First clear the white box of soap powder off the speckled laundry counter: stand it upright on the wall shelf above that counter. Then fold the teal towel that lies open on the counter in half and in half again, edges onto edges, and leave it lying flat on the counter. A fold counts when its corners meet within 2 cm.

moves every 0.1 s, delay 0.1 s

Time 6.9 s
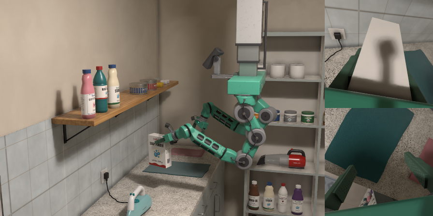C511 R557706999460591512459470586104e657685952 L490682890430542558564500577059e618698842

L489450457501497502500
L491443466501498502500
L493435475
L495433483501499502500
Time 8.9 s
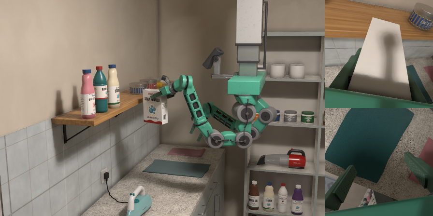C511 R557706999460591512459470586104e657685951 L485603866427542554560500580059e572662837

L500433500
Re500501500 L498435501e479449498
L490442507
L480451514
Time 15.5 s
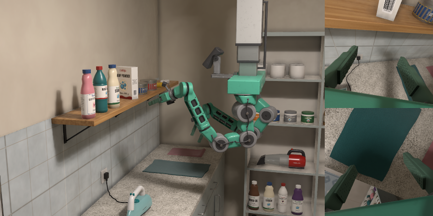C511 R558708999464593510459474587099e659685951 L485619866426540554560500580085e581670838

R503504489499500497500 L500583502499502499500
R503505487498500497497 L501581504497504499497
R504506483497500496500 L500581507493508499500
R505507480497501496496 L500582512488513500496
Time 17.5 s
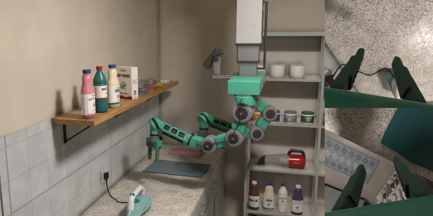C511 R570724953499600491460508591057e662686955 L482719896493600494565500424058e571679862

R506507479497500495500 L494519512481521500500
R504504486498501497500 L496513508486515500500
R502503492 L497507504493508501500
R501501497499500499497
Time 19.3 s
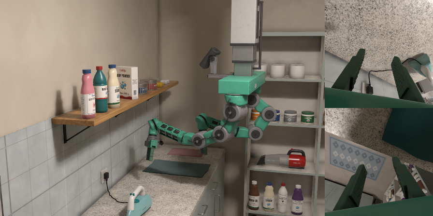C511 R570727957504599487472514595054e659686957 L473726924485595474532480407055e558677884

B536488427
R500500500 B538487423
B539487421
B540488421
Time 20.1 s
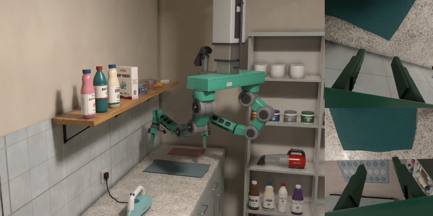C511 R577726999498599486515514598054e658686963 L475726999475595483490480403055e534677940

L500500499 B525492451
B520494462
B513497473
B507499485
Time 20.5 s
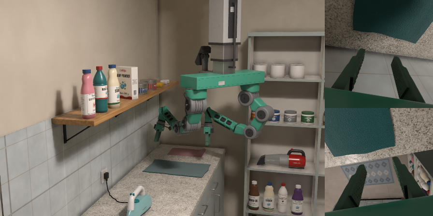C511 R584726999496599487529514595054e658686965 L485726999473595486475480405055e533677961

hold
hold
hold
hold
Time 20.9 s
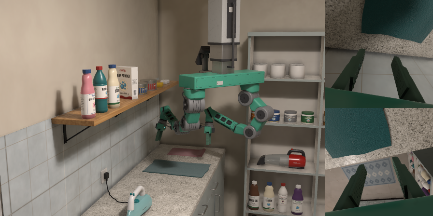C511 R585726999495599487532514594054e658686966 L487726999473595487473480406055e532677965

hold
L500501500
R500505500e500505500 L500505500e500505500
R500513500e500513500 L500513500e500513500
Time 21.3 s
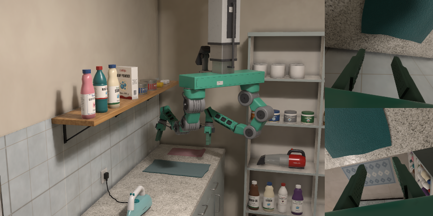C511 R585727999496599487532514594054e658686966 L487726999473595487473480406055e532677965

R500523500e500521500 L500522500e500521500
R500527500e500525500 L500527500e500524500
R500528500e500526500 L500528500e500525500
R500524500e500525500 L500525500e500525500
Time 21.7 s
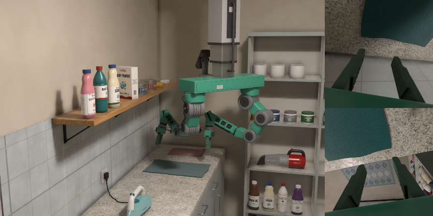C511 R585737999496599487532514594054e658696966 L487736999473595487473480406055e532687965

R500517500e500521500 L500518499e500522500
R500508500 L500508500e500513500
hold
hold
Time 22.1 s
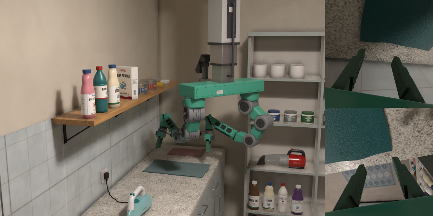C511 R585741999495599487532514594054e658701966 L487741999473595487473480406055e532692965

hold
hold
R500502500 L500501500
R499507501 L501507502500500498500
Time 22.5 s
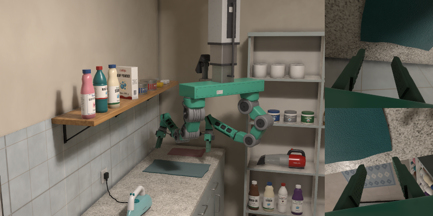C511 R585741999496599487532514594054e658701966 L487741999473595487473480406055e532692965

R498515503501500500500 L502515504501500495500
R496525506 L504527507501500491500
R495532508502500500500 L505533510501500488500
R495535508 L505537510501500487500
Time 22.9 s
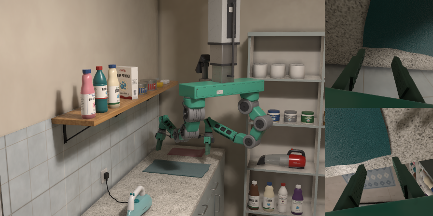C511 R584748999496599488532513594054e657703966 L488748999481597488471482406055e531692966

R496534507502499499500 L505534510502500488500
R497529505 L504528507502500491500
R498522504 L503522505502500495500
R499517502 L502518503501500497500
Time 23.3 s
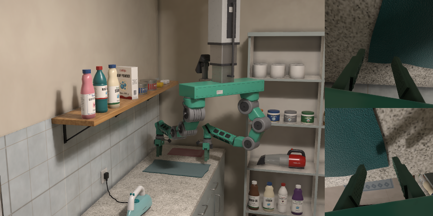C511 R582760999497599490531511594054e656707967 L489760999495599489469488406055e527688970

R500517501 L501518501
R500516500 L500515501
R500514501 L500514500
R500509500 L500509500
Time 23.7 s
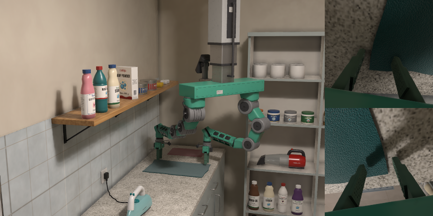C511 R582767999497599490531511594054e656709967 L490767999497599490469489406055e526686972

hold
hold
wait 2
L500501500
R500502500 L500502500
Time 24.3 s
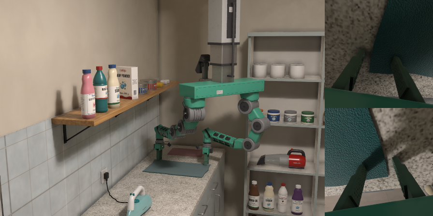C511 R582768999497599490531511594054e656709967 L490768999497599490469489406055e526686972

R500503500 L500503499
R500503500 L500503499
R500504499 L500504499
hold
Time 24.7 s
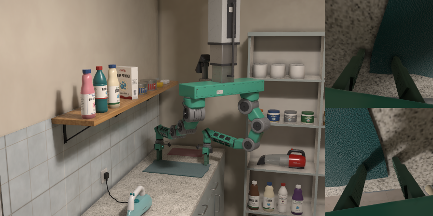C511 R582769999497599490531510594054e656709967 L490769999497599490469490406054e526686972

hold
R500503497499500500492 L499503496500500500492
R499503495499500500483 L499503494500500500483
R498503493 L498503492
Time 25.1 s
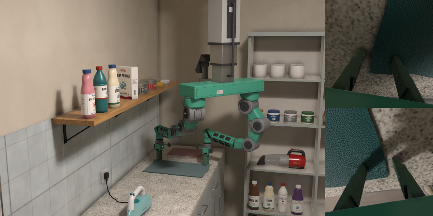C511 R582769999497600491532510594054e657709967 L490769999497600491469490406055e526687971

R498503491499500501473 L498503491499500501472
R498503490 L497503491
R498503490499500500466 L498502492499500500470
R498501493 L498500494
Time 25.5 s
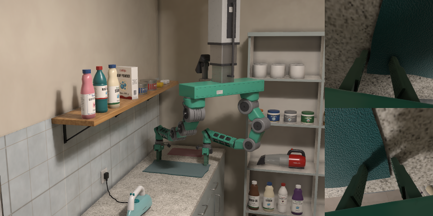C511 R582770999497600491532510594041e658710966 L489770999496599490469490406035e526690968

R498500495499500500490 L498499495500500500490
R498500495499500500490 L498500494500500500488
R498500494500500500482 L498501493499500500482
R498500494 L498499495
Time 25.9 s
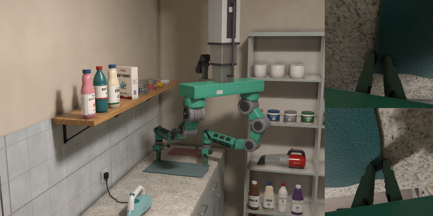C511 R581770999497599490532511594018e658710966 L488770999497599490469490406018e526692967

R498500495 L498499496
L499500497
R500500498
L500501499
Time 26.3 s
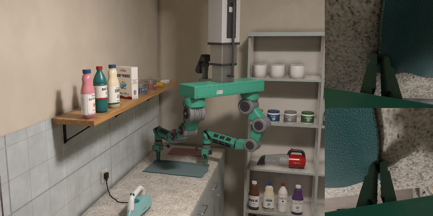C511 R580770999497599490532510594007e659710966 L488769999497599490469489406007e526693966

hold
hold
hold
hold
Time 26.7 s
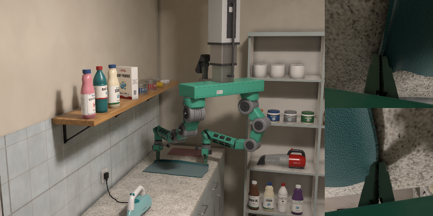C511 R580769999497599490532510594004e659709966 L487769999497599490469489406003e526693966

R500494496499499500500 L500495495
R498484490 L498485490
R496475484499499501500 L495476484499500501500
R493470480 L493470481
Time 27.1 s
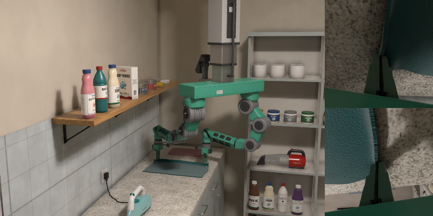C511 R580766999497599489531511594003e659709966 L487767999497599490469489406002e527694964

R491468477499500500500 L491470477
R490470473 L490472473
R489473466500500499500 L487474467500500499500
R488475462502500499500 L486476463502500498500
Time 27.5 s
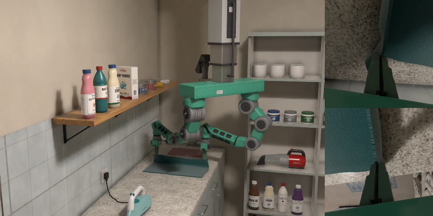C511 R577755999496599489531512594003e660707966 L484755999496599489469489406002e528697957

R486481458503500499500 L485482459503500498500
R485487457503500499500 L484488458503500498500
R486497457503500499500 L484497458503500499500
R487505459504500499500 L484504460503500499500
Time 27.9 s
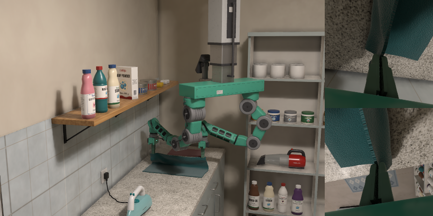C511 R571747989498600493531508595003e661706969 L478748999498600493468493405002e528702945

R487512461504500499500 L486512462504500499500
R488516464503500499500 L486515465504500498500
R489516470502500499500e492503504 L488515470
R492513477502500499500 L491512477502500499500
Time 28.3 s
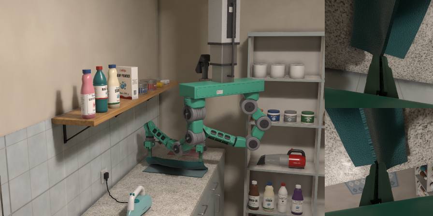C511 R566750974499600498531502595003e659708971 L472751999499600498468498405002e531707934

R496507487 L496507488
R499503495
L500501500
hold
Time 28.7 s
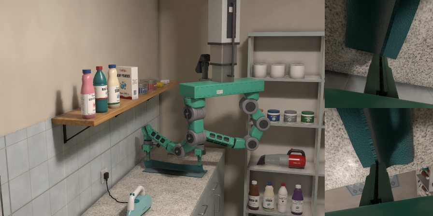C511 R564754967500600500531500595003e657709972 L470754999500600500468500405002e532709930

L500500500
hold
hold
R499505497 L498505497
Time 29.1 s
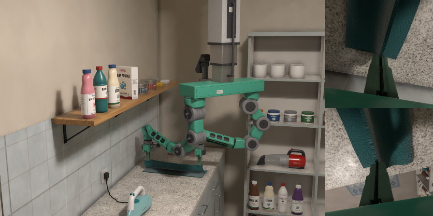C511 R564754967500600500531500595003e657709972 L470754999500600500468500405002e532709930

R497510493 L496510493
R495516489 L494515488
R494518487 L493517487
R495519486 L493519486
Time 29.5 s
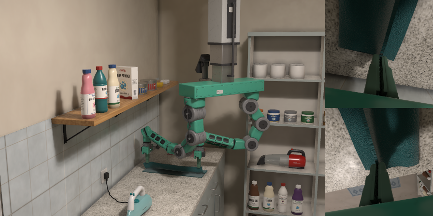C511 R562759964500600500531500595003e655710972 L468759995500600500468500405002e533710928

R495518487 L493518487
R496517489500499500500 L494516488
R496514490500499500512 L495513490501499500512
R498508494 L497507494
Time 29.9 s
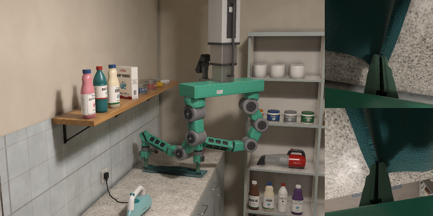C511 R561765960500600500531500595003e654711972 L466765991500600500468500405002e533711926

R499502497500500500527 L498502498500500500527
R500499500 L499498500
R500497501500500500534 L500497501500500500537
R500494500 L500495500
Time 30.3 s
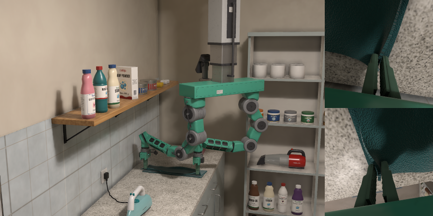C511 R560766959500600500531500595016e653712972 L465766990500600500469500405010e534712926

R500492500 L500493500
R500490500 L500490500
R500487500 L500488500
R500481500 L500481499
